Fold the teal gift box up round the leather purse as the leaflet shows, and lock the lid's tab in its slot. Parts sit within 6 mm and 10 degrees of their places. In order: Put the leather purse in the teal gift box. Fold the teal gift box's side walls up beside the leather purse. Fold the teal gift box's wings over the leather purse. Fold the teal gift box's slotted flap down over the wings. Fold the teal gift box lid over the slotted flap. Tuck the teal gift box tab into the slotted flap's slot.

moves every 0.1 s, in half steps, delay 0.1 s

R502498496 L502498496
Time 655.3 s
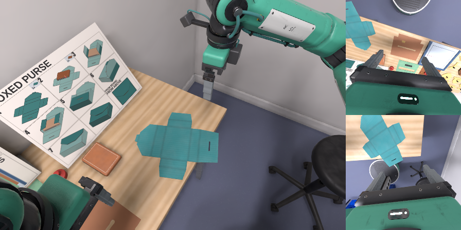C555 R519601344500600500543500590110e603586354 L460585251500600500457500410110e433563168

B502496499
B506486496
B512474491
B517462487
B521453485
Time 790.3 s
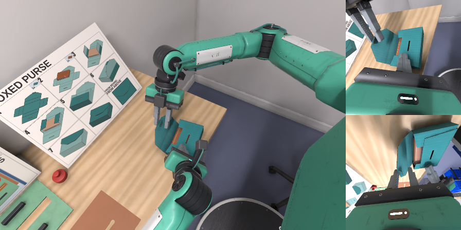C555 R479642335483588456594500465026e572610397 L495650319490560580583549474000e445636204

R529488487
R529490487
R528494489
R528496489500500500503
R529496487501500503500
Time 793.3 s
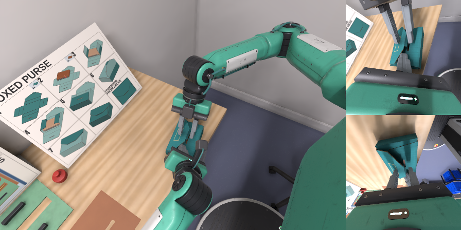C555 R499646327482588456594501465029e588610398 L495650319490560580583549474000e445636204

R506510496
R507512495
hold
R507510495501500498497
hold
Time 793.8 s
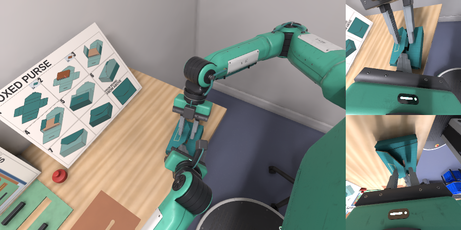C555 R499647327481588457593503465030e589611398 L495650319490560579583549473000e445636204

hold
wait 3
R505506494
R505504494
R507500495 L498496499
R507498495 L498494499
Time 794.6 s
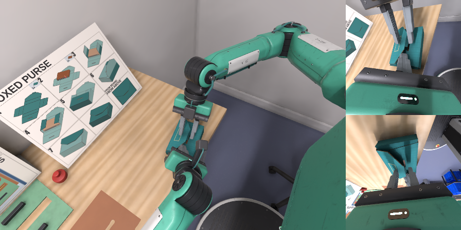C555 R499646327480588457593503464028e589611398 L496650319490560579583549473000e445636204

L498494499
R503500495 L499494497
L500496496
L501496494
L502496492
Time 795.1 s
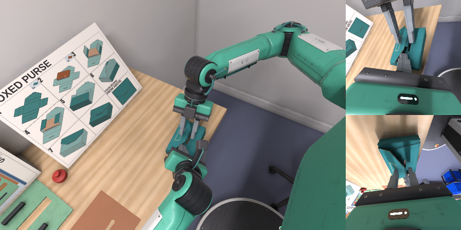C555 R500646327481588457593503464027e589610398 L495649318490560579583549473000e445636204

L501496489
L499498488
L499498488
L498500490
Le505508494
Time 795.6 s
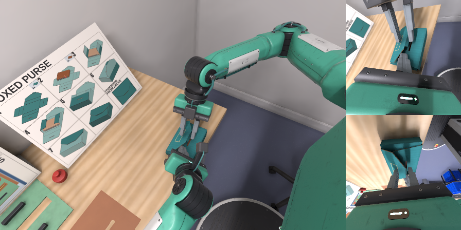C555 R500646327482588457594502465027e589610398 L495649317490560580583549474000e445636202

Le513518493
L500502496e517522493
Le512514495
hold
hold
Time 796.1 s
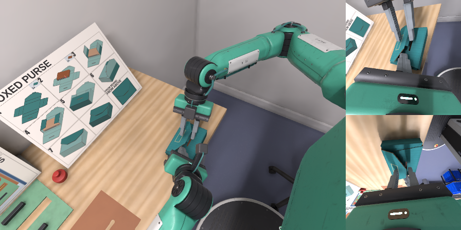C555 R500646327482588457594502465027e588611398 L495649316490560580583549474000e447640200

R502498496503504504497
R502496492504508506500
R503496490503510504496
R501494489498510499495
R498496490497510496500
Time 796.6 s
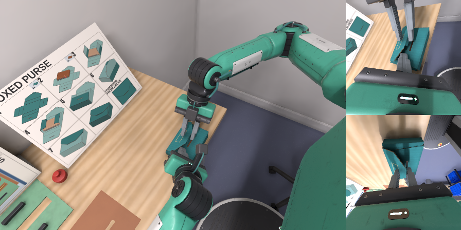C555 R500646326477588459591505459020e590610398 L495649316490560580583549474000e447640200

R497496492497508496500
R496498494497506496500
R496498494499504497500
R496500496
R496500498
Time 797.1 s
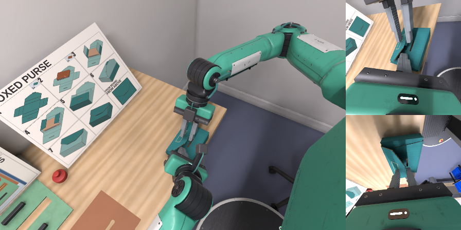C555 R499645325477588459589502454020e588611398 L495649316490560580583549474000e447640200

R497502501
R496502503
R496502503
R497502501
R498502499
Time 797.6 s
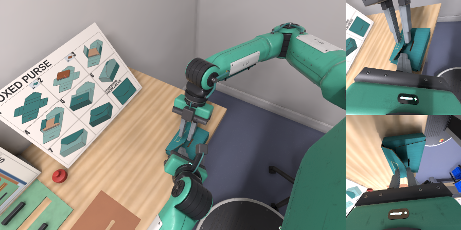C555 R498645325477588459589502454020e587611398 L495649316490560580583549474000e447640200

R498502499
hold
hold
hold
R502500496501502503500
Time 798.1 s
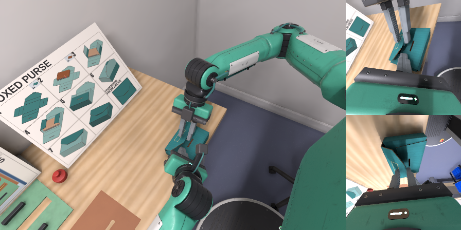C555 R498645326477588459589502454020e587611398 L495649316490560580583549474000e447640200

R504500496502504505503
R504504497503504504500
R500506500502504501500
R498506499499504497500
R499506497
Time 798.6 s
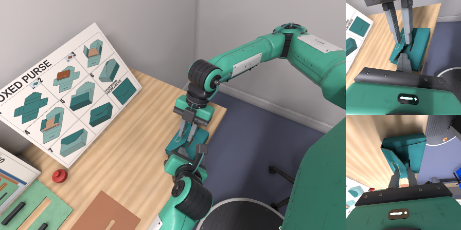C555 R498646325474588461587504451023e589611398 L495649316490560580583549474000e447640200

R502508496499502497500
R502508496499504497500
R502506496
R503508495
R504508496499502497500
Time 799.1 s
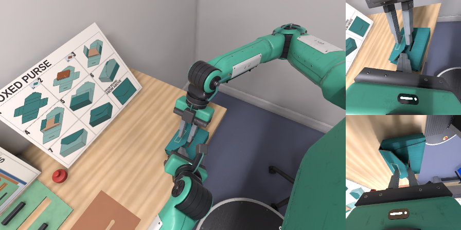C555 R498647325474588461586503449024e589612398 L495650316490560579583549474000e447640200

R505508494
R504508496499502497500
hold
hold
R502504496
R502502496
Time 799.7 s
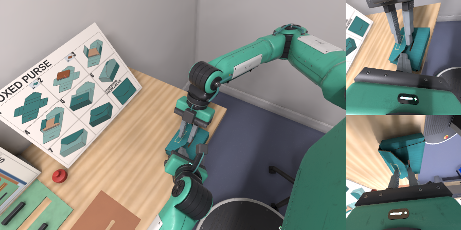C555 R498647325473588461585503447024e589612398 L495650316490560579583549473000e447640200

R498502499
R496502500
R496502500
R496502500
R496504500
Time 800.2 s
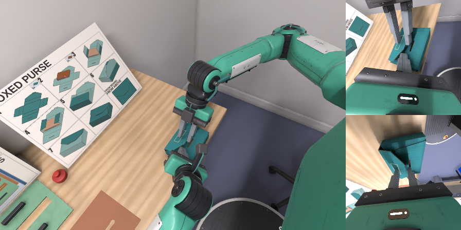C555 R498647326474588461585502447024e588612398 L495649316490560579583549474000e447640200

R498504499
R501506498
R502506496
R502508496
hold
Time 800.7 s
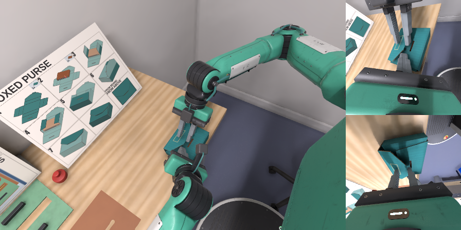C555 R497648326474588461585502447024e588612398 L495649316490560580583549474000e447640200

R502506496
hold
hold
R502502496
hold
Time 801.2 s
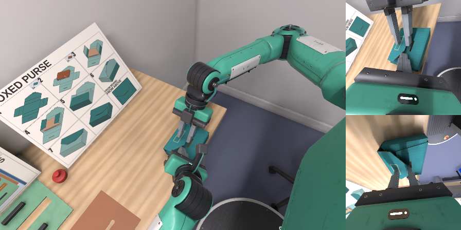C555 R497649326474588461585502447025e588613398 L495649316490560580583549474000e447640200

R504504497
R504506496
R505506494
R505504494
R507504495
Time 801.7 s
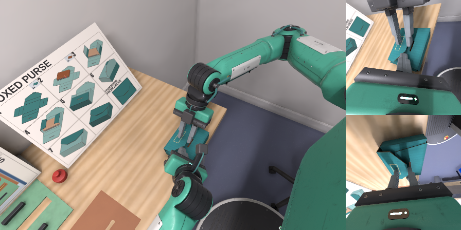C555 R498649325474588461585502447025e589613398 L495649316490560580583549474000e448640200

R508504493
hold
R505502494
R505502494
hold
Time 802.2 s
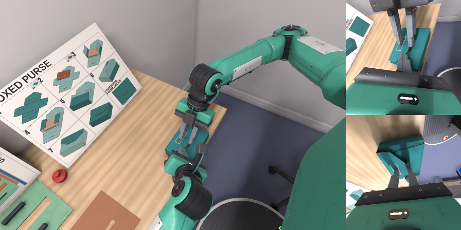C555 R499649325474588461585502447025e590613398 L495649316490560580583549474000e448640200

hold
hold
hold
R502500496
hold
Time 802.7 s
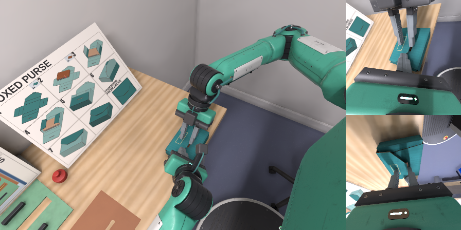C555 R499649325474588461585502447025e590613398 L495649316490560580583549474000e447640200

R501500498
hold
hold
L503498499501500498500e530536490
L503498499504500496500e563572478
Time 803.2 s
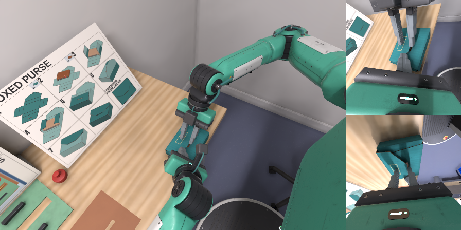C555 R499649324474588461585502447025e590613398 L495649316490560580583549474000e447640200

L504498500508500493500e598600469
L501498498509500491500e620604466
L497500496512498490500e589568466
R501500498500500500503 L496500496513498488500
L497500496513500488500
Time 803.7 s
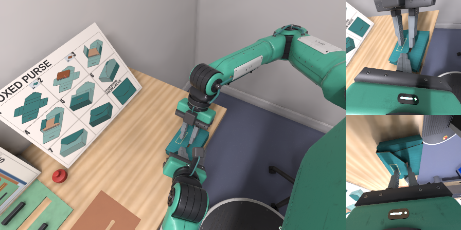C555 R499649324474588461585502447024e590613398 L495649316494555583586545477000e470661193

L499500497512500490500
L499500497509500491500
L500498496508500493500
R499498497
L501498498503500499500
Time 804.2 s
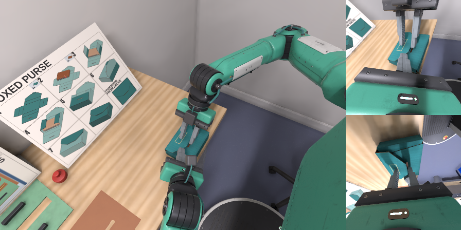C555 R499649325474588461585502447027e590613398 L495649316499547588590539481000e473663186

L501500498501500498500
L501500498
hold
hold
hold
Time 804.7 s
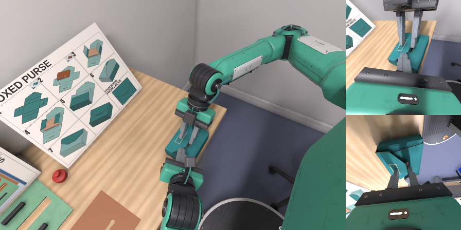C555 R499649325474588461585502447027e589613398 L495649316499546589591538481000e474663185

hold
hold
R502498496
hold
R504498497
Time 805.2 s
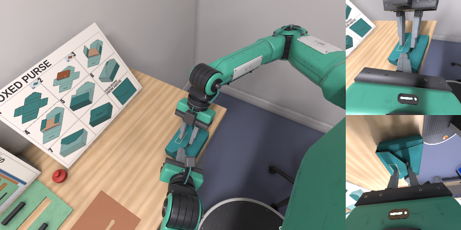C555 R499649324474588461585502447027e589613398 L495649316499546589591538481000e474663185

R504498496
R504500496
hold
hold
hold
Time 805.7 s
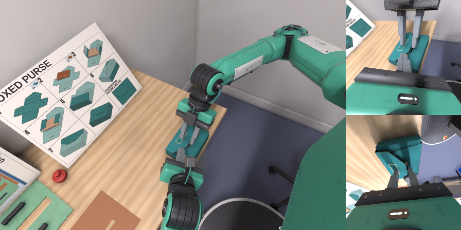C555 R500649324474588461585502447027e590613398 L495649316499546589591538481000e474663185

R504500497
hold
hold
R503502495
hold
R503502495
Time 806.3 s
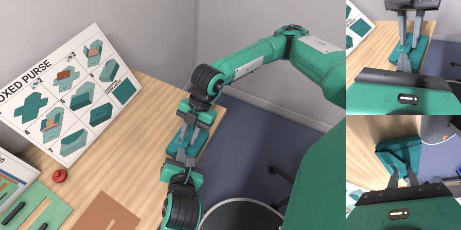C555 R500649324474588461585502447028e590613398 L495649316499546589591538481000e474663185

R502502496
R502502496
hold
hold
R501500498
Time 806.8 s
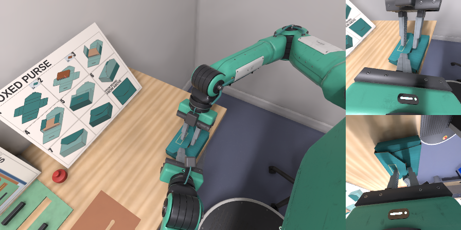C555 R500649324474588461585502447027e590613398 L495649316499546589591538481000e474663185

hold
hold
hold
R501502498499500497500
hold
